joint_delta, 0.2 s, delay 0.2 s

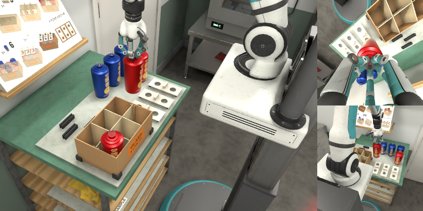R joints 2 23 118 -1 39 -2, 521 -19 331, 0 -1 -100, 100 0 0, 17, tips 0 -17 146, 15 -5 147, 10 13 146, -10 14 147, -17 -5 146. Torso joints 945. Base. Camera 42 810 967, 28 -67 -69, -89 -44 6

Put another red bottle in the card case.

R399416587504500597507t500529479i461513465m478468467r525465463l540510465 B500500500
